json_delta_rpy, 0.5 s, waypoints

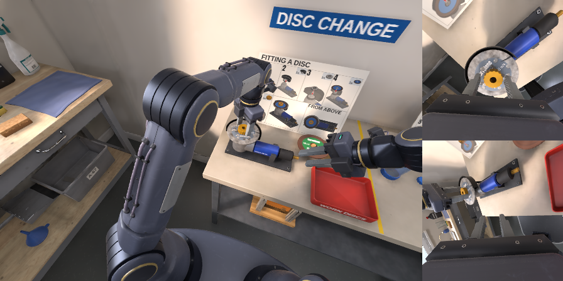R 404 -165 186, 23 63 -74, -25 -70 -67, 30. L 527 36 134, 0 0 -100, -76 -65 0, 54. Camera 46 21 623, 61 18 -77, 29 -96 0

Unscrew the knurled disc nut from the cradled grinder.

{"right": {"position": {"x": 0.1, "y": 0.1, "z": 0.0}}, "left": {"position": {"x": -0.4, "y": 0.0, "z": -0.3}, "rotation": {"roll": 0.1, "pitch": 0.1, "yaw": -63.9}}}
